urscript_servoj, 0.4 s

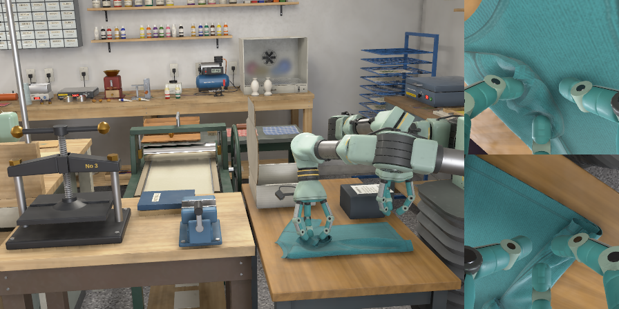R joints 93 10 -73 119 -126 131 153, 343 8 93, 0 0 -100, 0 100 0, 21, tips 0 -18 147, 16 9 146, -16 9 147. L joints 102 -8 -111 56 -119 120 -71, 561 1 27, 0 37 -93, 0 -93 -37, 37, tips 0 26 147, 23 -13 146, -23 -13 146. Torso joints 262. Base. Camera 853 1266 622, -6 -96 -27, -100 7 -3
servoj([1.6224, 0.1787, -1.2744, 2.0707, -2.2046, 2.2816, 2.6626]) # right
rq_move(218) # right
set_thumb([0.000, -0.018, 0.147]) # right
set_index([0.016, 0.009, 0.146]) # right
set_middle([-0.016, 0.009, 0.147]) # right
servoj([1.7750, -0.1439, -1.9391, 0.9699, -2.0764, 2.0919, -1.2348]) # left
rq_move(189) # left
set_thumb([0.000, 0.026, 0.147]) # left
set_index([0.023, -0.013, 0.146]) # left
set_middle([-0.023, -0.013, 0.146]) # left
set_torso([0.262])
set_base([0.000, 0.000, 0.0000])

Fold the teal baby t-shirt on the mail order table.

servoj([1.6238, 0.1845, -1.2738, 2.0704, -2.2023, 2.2813, 2.6576]) # right
rq_move(184) # right
set_thumb([0.000, -0.030, 0.147]) # right
set_index([0.026, 0.015, 0.146]) # right
set_middle([-0.026, 0.015, 0.147]) # right
servoj([1.7830, -0.1388, -1.9251, 0.9701, -2.0689, 2.0892, -1.2361]) # left
rq_move(183) # left
set_thumb([0.000, 0.028, 0.147]) # left
set_index([0.025, -0.014, 0.146]) # left
set_middle([-0.024, -0.014, 0.146]) # left
